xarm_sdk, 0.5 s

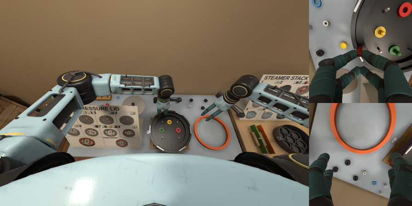R 364 -337 154, 0 0 -100, -48 88 0, 112, tips 19 -66 131, 19 66 131, -19 66 131, -19 -66 131. L 385 -45 129, -1 1 -100, -100 0 1, 5, tips 19 9 130, 19 -12 130, -19 -6 130, -19 5 130. Base. Head 0 60. Camera 120 -2 679, 49 0 -87, 0 -100 0
right.set_servo_cartesian([363.7, -336.7, 154.2, -179.9, 0.0, -151.4])
right.set_gripper_position(850)
right.move_thumb(18.6, -65.9, 131.1)
right.move_index(18.6, 65.7, 131.2)
right.move_middle(-18.6, 65.8, 131.2)
right.move_ring(-18.6, -65.8, 131.2)
left.set_servo_cartesian([384.6, -44.6, 128.7, 179.6, 0.4, -90.3])
left.set_gripper_position(34)
left.move_thumb(18.6, 8.6, 130.1)
left.move_index(18.6, -12.2, 130.4)
left.move_middle(-18.6, -5.7, 129.6)
left.move_ring(-18.6, 5.4, 130.1)
base.move(0.0, 0.0, 0.0)
head.move(0.0, 60.3)

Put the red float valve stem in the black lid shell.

right.set_servo_cartesian([363.4, -336.7, 154.2, -179.9, 0.0, -151.4])
right.move_thumb(18.6, -65.8, 131.2)
right.move_middle(-18.6, 65.7, 131.2)
right.move_ring(-18.6, -65.7, 131.2)
left.set_servo_cartesian([293.1, -127.2, 121.2, 179.9, -0.1, -95.9])
left.set_gripper_position(0)
left.move_thumb(18.6, -0.2, 126.0)
left.move_index(18.6, 3.6, 123.0)
left.move_middle(-18.6, 7.0, 122.7)
left.move_ring(-18.6, -8.3, 122.9)
base.move(0.1, 0.1, 0.0)
